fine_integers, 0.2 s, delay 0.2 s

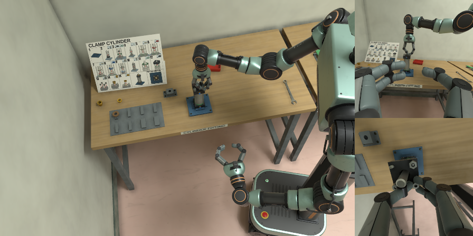R 594 -240 1040, 0 0 -100, -96 -29 0, 2, tips 0 -10 145, 12 7 146, -12 11 146. L 422 94 1080, 37 -92 11, -93 -37 0, 29, tips 0 24 129, 12 -23 131, -12 -23 131. Base. Camera 395 754 2317, 19 -52 -84, -97 -21 -9
59407,-24005,104002,25202,-18744,2,192,0,-1003,14504,1151,742,14606,-1152,1055,14632,42197,9394,108042,13894,-9409,15428,2927,0,2353,12919,1151,-2298,13064,-1152,-2270,13051,0,0,0

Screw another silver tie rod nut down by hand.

59419,-23991,104102,25053,-18936,-20,1087,0,-1517,14495,1152,1246,14604,-1152,1613,14670,42172,9432,108047,13887,-9413,15438,2898,0,2364,12917,1152,-2243,13082,-1152,-2258,13010,-5,0,1
